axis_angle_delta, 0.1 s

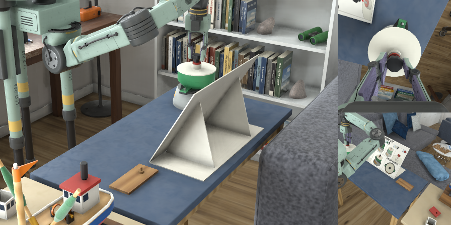R 558 346 197, 0 0 -100, -96 -28 0, 34. Base. Camera 1509 -1377 862, -48 77 -42, 85 53 1

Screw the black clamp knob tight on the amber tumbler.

position: 0.0 0.1 0.0; rotation: 0.00 0.00 -1.00 28.0; gripper: 0.0
base: 0.0 0.0 0.0
